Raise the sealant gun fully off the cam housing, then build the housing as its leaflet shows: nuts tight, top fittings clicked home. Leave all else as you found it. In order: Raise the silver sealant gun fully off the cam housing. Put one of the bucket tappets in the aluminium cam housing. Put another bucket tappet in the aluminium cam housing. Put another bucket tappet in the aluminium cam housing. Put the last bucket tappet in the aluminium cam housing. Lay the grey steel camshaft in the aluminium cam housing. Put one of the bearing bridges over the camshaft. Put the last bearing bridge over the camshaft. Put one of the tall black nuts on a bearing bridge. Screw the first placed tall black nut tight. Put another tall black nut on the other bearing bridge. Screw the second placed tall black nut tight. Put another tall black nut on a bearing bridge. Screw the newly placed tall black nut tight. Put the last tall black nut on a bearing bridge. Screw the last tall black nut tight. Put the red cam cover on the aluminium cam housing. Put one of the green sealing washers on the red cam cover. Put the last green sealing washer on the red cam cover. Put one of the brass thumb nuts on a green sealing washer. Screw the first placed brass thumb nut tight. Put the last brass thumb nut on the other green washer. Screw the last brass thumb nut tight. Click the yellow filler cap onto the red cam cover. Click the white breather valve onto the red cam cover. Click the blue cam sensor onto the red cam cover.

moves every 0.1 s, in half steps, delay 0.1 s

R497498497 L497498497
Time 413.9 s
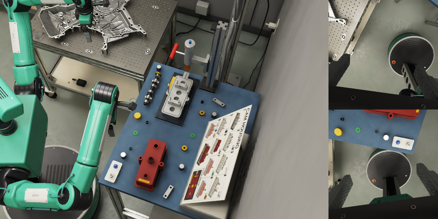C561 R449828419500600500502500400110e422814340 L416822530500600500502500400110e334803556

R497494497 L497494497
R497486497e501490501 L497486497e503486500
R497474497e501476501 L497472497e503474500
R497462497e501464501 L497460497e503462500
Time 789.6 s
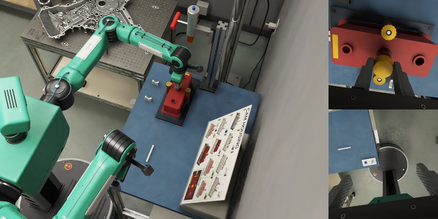C561 R468785351500600500466500406110e414771287 L517875493500600500466500406032e436829540

hold
L500498497
L500502494
L500504494
L500506497
L499506499
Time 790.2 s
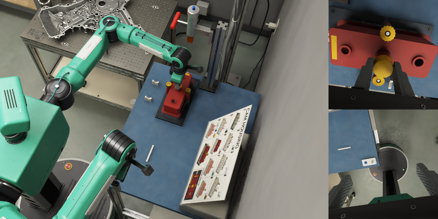C561 R468785351500600500466500406110e414771287 L517876493500600500466500406032e436830539

L499508499
L497508500
L496508499
L496510499
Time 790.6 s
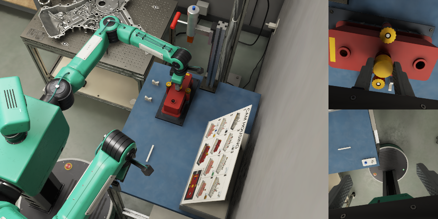C561 R468785351500600500466500406110e414771287 L517878493500600500466500406032e436830539

L497508500
L497508500
L497506500
L496508499
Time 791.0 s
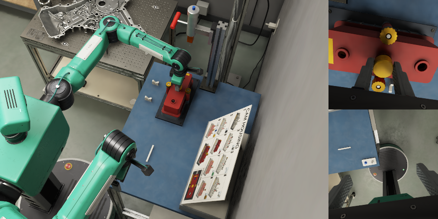C561 R468785351500600500466500406110e414771287 L517880493500600500466500406032e436830539

L496508499
L496512499
L496516499500498500500
L497498500500500500500
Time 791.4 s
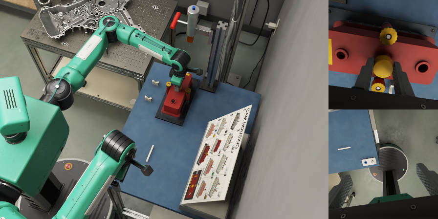C561 R468785351500600500466500406110e414770287 L517881493501600500466500406032e436830540

hold
hold
hold
hold
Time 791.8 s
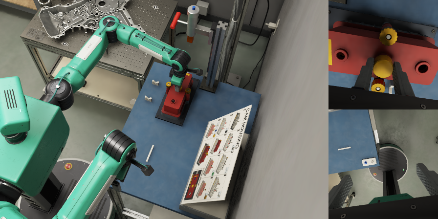C561 R468785351500600500466500406110e414771287 L517881493501600500466500406032e436830540

hold
L496496499
L496494499
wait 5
L496496499
hold
hold
hold
L496496499500500500514
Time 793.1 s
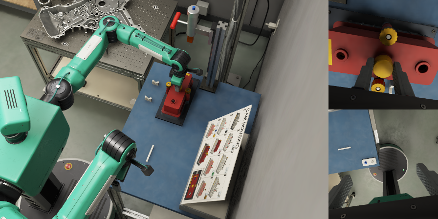C561 R468785351500600500466500406110e414770287 L517881493501600500466500406032e436830540

L496496499500500500512
hold
L499498499
L499488499
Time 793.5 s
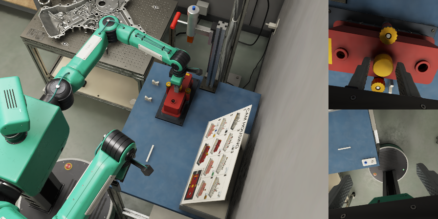C561 R468785351500600500466500406110e414771287 L517881493501600500466500406044e435830540

L496462496500498500500
L486442483500496500500
L466438455500490500500
L447454428500486500493
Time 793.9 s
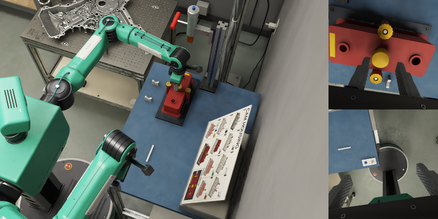C561 R468785351500600500466500406110e414771287 L515873491501600500468500405044e436830540

L437480415500482500500
L433500411500480500500
L432512413500480503500
L430514414499482501500
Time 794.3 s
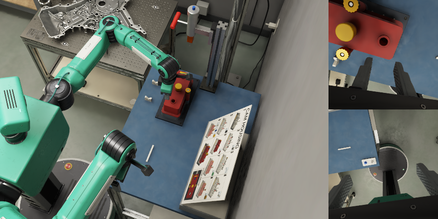C561 R468785351500600500466500406110e414771287 L503870474501600500480500402037e437829539

L429514410499480501500
L429514410499480501500
L430518408499480501500e544502473
L433520411500482500500e549502467
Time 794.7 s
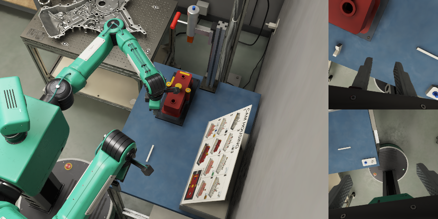C561 R468785351500600500466500406110e414771287 L488873455500600500495500400037e442830536

L433518411500482500500e555506462
L433516411499482501500e562504452
L433512411499480501500e566504444
L432510410499480501500e570510437
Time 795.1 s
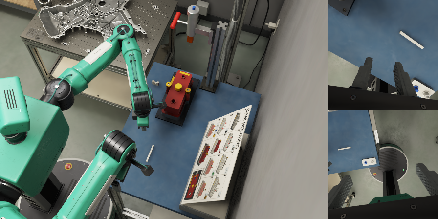C561 R468785351500600500466500406110e414771287 L475877437500600500508500400037e453831528

L430510411499480501500
L430512411500482500500
L430512408500482500500
L432512410499480501500
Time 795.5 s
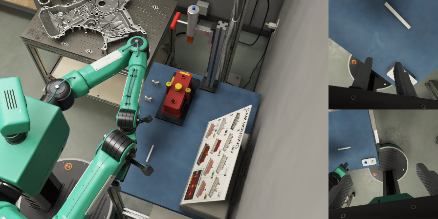C561 R468785351500600500466500406110e414771288 L461880419500600501522500402037e468833513

L430514411499480501500
L433518417500480500500e556514381
L436524417499482499500e547514378
L446530427497484500500
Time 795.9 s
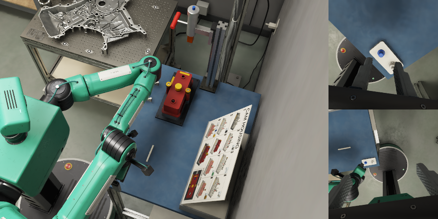C561 R468785351500600500466500406110e414770288 L447884401500600501536501407037e482836488

L460538446499488501500
L473540468
L483534486500498500500
L493522496
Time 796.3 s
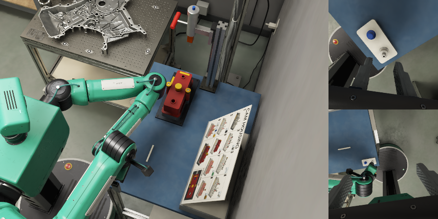C561 R468785351500600500466500406110e414771288 L440892391499600500542500409037e487841470

hold
hold
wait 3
L499500501
hold
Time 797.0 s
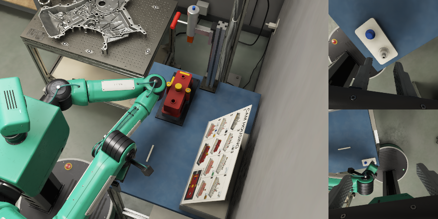C561 R468785351500600500466500406110e414771288 L440894390500600500542500409037e487843469

L499500501
hold
hold
L496520496499498499500
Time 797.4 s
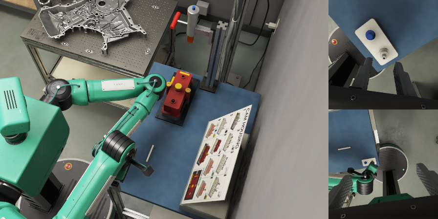C561 R468785351500600500466500406110e414771288 L440894391500600500542500409037e487844470

L493544493
L493554496
L497550497
L497540500
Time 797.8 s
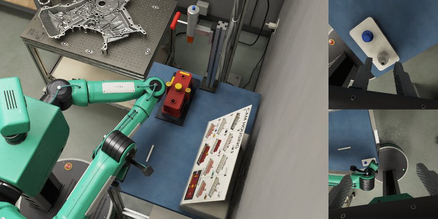C561 R468785351500600500466500406110e414771288 L439903390500600500543500410037e486849469

L497528500
L497512500
hold
hold
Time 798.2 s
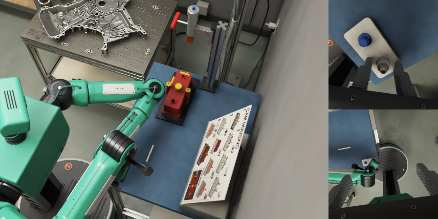C561 R468785351500600500466500406110e414771288 L439908390500600499543499410037e485853470

L499498501500500500463
hold
hold
hold
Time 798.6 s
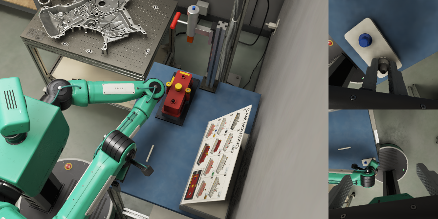C561 R468785351500600500466500406110e414771288 L439908390500600499543499410017e485853470

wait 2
L499472501
L503446508
L521432530500492500500e499448541
L538436555500486500500
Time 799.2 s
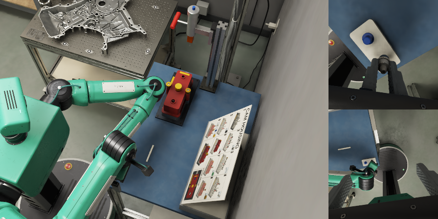C561 R468785351500600500466500406110e414770288 L440901391500600499543499410017e486850471

L556448572500482500500
L564464583500480500500
L568472584501478499500
L568474582501478499500
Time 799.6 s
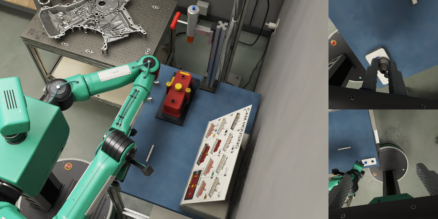C561 R468785351500600500466500406110e414770287 L452891407500600499555499417017e480840492

L568476579503478500500
L568478582503478500500
L568476582501478499500
L567472583501478499500e437474570
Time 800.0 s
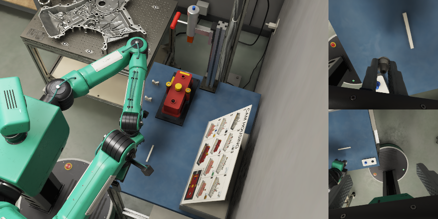C561 R468785351500600500466500406110e414770287 L467887424500600500568500426017e467836514

L568472582500476500500
L568472582500476500500
L568476582501478499500
L571476582501480499500
